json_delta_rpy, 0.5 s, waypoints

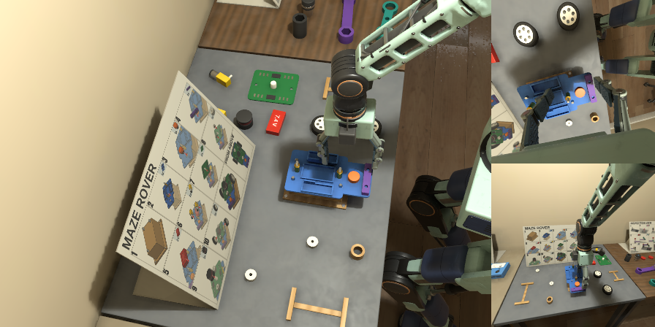R 352 118 105, -8 -2 -100, -97 -21 8, 95. Base. Camera 218 757 1140, 28 -44 -85, -90 -42 -8

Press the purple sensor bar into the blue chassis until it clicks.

{"arm": {"position": {"x": 4.1, "y": 25.1, "z": -9.8}, "rotation": {"roll": -0.1, "pitch": -0.1, "yaw": 0.0}, "grip": 0.71}}
